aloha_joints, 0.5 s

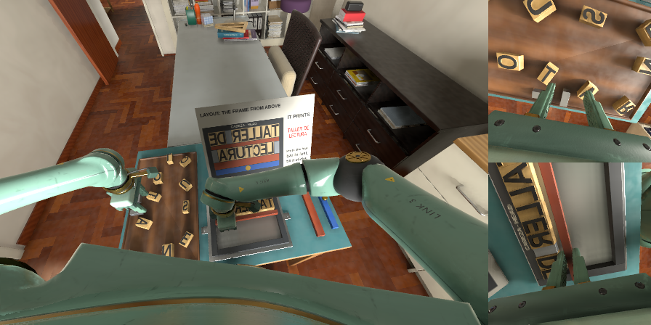R joints 66 -6 -110 86 -145 90 -33, 289 83 53, 1 -4 -100, -96 -29 0, 11. L joints 12 73 -42 119 82 -85 -5, 298 372 90, 0 0 -100, -95 -30 0, 49. Torso joints 409. Base. Camera 114 10 655, 56 8 -83, 13 -99 0
[0.216, 1.272, -0.733, 2.084, 1.433, -1.487, -0.094, 0.45, 1.153, -0.107, -1.917, 1.497, -2.526, 1.575, -0.570, 0.10, 0.409, 0.000, 0.000, 0.000]

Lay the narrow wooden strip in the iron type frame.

[0.217, 1.272, -0.733, 2.084, 1.433, -1.487, -0.093, 0.45, 1.129, -0.118, -1.929, 1.458, -2.533, 1.552, -0.573, 0.00, 0.409, 0.000, 0.000, 0.000]
